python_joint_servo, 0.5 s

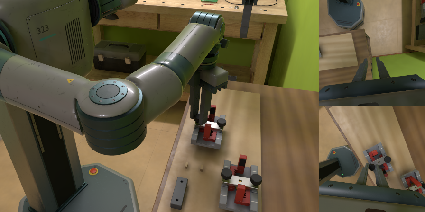R joints 90 5 -84 99 90 -96 -156, 513 98 85, 0 0 -100, 94 -34 0, 24. L joints 116 76 -100 108 101 -103 49, 490 501 187, 0 0 -100, -29 96 0, 33. Torso joints 645. Base. Camera 767 -527 608, -42 69 -59, 85 52 -1
right.servo_j([1.564, 0.081, -1.469, 1.724, 1.574, -1.668, -2.720])
right.gripper.move(0.024)
left.servo_j([2.032, 1.325, -1.743, 1.878, 1.764, -1.798, 0.863])
left.gripper.move(0.033)
torso.move(0.645)
base.move(0.000, 0.000, 0.000)

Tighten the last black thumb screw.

right.servo_j([1.560, 0.077, -1.463, 1.717, 1.573, -1.676, -2.134])
right.gripper.move(0.022)
